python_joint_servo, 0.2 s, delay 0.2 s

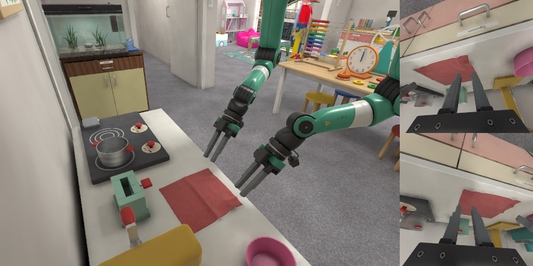R joints -29 -16 92 -17 -40 27, 295 -89 66, 61 12 -78, -20 98 -1, 24. L joints -30 -16 92 -18 -41 29, 295 84 66, 61 -12 -78, 20 98 1, 24. Torso joints 469. Base. Camera 630 415 540, -42 -73 -53, -87 49 1
right.servo_j([-0.505, -0.284, 1.614, -0.299, -0.702, 0.466])
right.gripper.move(0.024)
left.servo_j([-0.530, -0.278, 1.612, -0.318, -0.712, 0.500])
left.gripper.move(0.024)
torso.move(0.469)
base.move(0.000, 0.000, 0.000)

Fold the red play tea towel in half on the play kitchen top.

right.servo_j([-0.512, -0.289, 1.621, -0.307, -0.698, 0.478])
left.servo_j([-0.539, -0.281, 1.616, -0.326, -0.713, 0.514])
